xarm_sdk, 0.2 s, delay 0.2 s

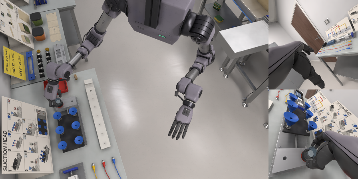R 514 -420 98, -1 -3 -100, 98 19 -2, 52, tips 15 13 124, 23 80 125, 5 80 125, -11 40 66, -27 38 59. L 398 300 221, 50 0 -87, -87 0 -50, 96, tips 15 12 123, 26 -105 124, 5 -106 125, -16 -106 122, -40 -102 103. Base. Camera 847 281 1306, -45 -22 -87, -46 89 1
right.set_servo_cartesian([513.5, -419.7, 98.0, -179.0, 1.7, 100.8])
right.set_gripper_position(456)
right.move_thumb(15.0, 13.4, 124.2)
right.move_index(23.5, 79.8, 125.0)
right.move_middle(5.0, 80.0, 125.2)
right.move_ring(-11.3, 39.9, 65.9)
right.move_little(-27.1, 37.7, 59.2)
left.set_servo_cartesian([398.4, 300.3, 220.5, -149.9, -0.2, -90.0])
left.set_gripper_position(850)
left.move_thumb(15.0, 12.0, 123.1)
left.move_index(25.9, -105.4, 124.4)
left.move_middle(5.0, -106.2, 125.3)
left.move_ring(-16.1, -106.4, 121.7)
left.move_little(-39.7, -102.0, 103.2)
base.move(0.0, 0.0, 0.0)

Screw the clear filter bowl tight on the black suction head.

right.set_servo_cartesian([513.7, -419.7, 98.4, -179.5, 0.1, 149.5])
right.set_gripper_position(457)
right.move_thumb(14.7, 12.9, 124.2)
right.move_index(23.9, 80.0, 125.0)
right.move_middle(5.0, 80.1, 125.1)
right.move_ring(-11.4, 40.0, 65.4)
right.move_little(-27.3, 37.8, 59.1)
left.set_servo_cartesian([398.8, 300.3, 220.6, -149.9, -0.2, -90.0])
base.move(0.0, 0.1, 0.0)
